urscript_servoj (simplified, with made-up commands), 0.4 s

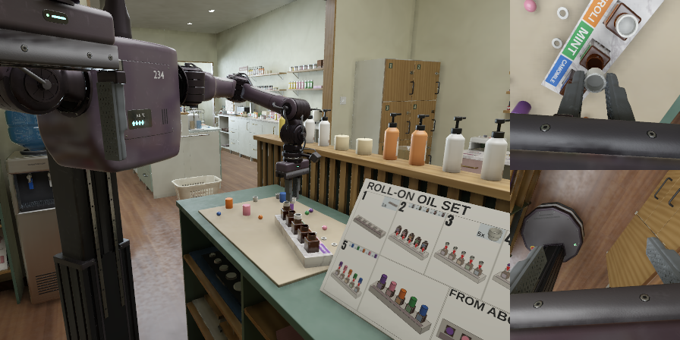R joints -5 131 15 106 -84 42 115, 402 -400 426, 0 0 -100, 0 -100 0, 110. L joints 86 94 -101 117 -76 -7 -91, 330 421 142, 0 0 -100, -40 -92 0, 22. Torso joints 860. Base. Camera 666 -571 478, -42 88 -23, 90 43 -1
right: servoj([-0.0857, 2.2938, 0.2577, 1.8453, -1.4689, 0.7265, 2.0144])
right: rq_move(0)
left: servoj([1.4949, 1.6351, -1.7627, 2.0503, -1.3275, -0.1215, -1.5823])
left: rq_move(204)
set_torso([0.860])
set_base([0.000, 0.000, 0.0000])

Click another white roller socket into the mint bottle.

left: servoj([1.4825, 1.6279, -1.7714, 2.0399, -1.3071, -0.1282, -1.5879])
left: rq_move(226)
set_base([0.000, 0.000, -0.0003])
